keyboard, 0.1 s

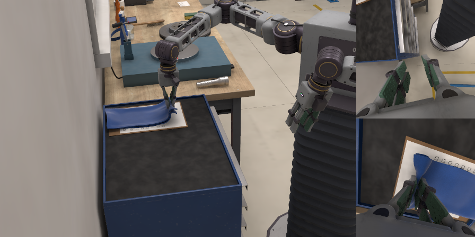R -83 924 1740, -2 100 -1, -99 -2 -14, 8. L 335 760 1254, -24 95 21, 93 16 33, 40. Camera 993, -3 50 87, 100 5 0

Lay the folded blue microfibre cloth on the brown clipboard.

R> d8 f9 w1 x3
